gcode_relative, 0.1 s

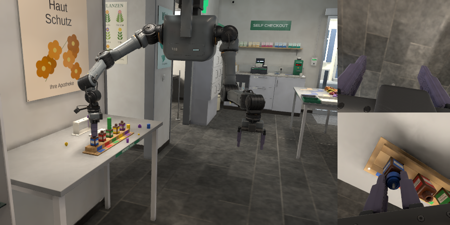R 476 -410 985, 0 0 -100, -78 -63 0, 25. L 465 420 1026, 0 0 -100, 0 -100 0, 94. Base. Camera 1745 386 1473, -93 -27 -24, -29 96 3

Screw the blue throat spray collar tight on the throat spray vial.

T1 G91 G1 X0.6 Y-0.6 Z-0.2 A0.0 B0.1 C-12.0 S0.0
